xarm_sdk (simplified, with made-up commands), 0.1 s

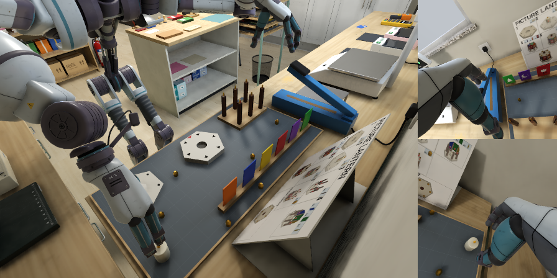R 866 -386 155, -1 0 -100, 99 -14 -1, 72, tips 21 12 153, 30 104 155, 6 104 154. L 707 309 308, 0 0 -100, -94 -34 0, 119, tips 21 14 152, 30 -130 154, 6 -130 154. Base. Camera 1161 -437 610, -57 49 -66, 70 71 -7
right.set_servo_cartesian([866.3, -385.6, 155.3, -179.2, 0.1, 81.9])
right.set_gripper_position(514)
right.move_thumb(21.3, 11.9, 153.4)
right.move_index(29.6, 104.1, 154.7)
right.move_middle(5.9, 104.3, 154.5)
left.set_servo_cartesian([706.6, 309.2, 308.4, -180.0, 0.0, -70.4])
left.set_gripper_position(850)
left.move_thumb(21.4, 13.5, 151.9)
left.move_index(29.9, -129.6, 153.6)
left.move_middle(5.8, -130.1, 154.5)
base.move(0.0, 0.0, 0.0)

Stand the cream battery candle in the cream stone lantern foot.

right.set_servo_cartesian([875.7, -388.0, 129.3, -180.0, -0.2, 80.6])
right.set_gripper_position(517)
right.move_thumb(21.4, 11.3, 153.3)
right.move_index(29.6, 103.7, 154.7)
right.move_middle(5.9, 104.6, 154.5)
left.set_servo_cartesian([706.3, 309.0, 308.6, -180.0, -0.1, -70.4])
base.move(-0.1, -0.1, 0.0)
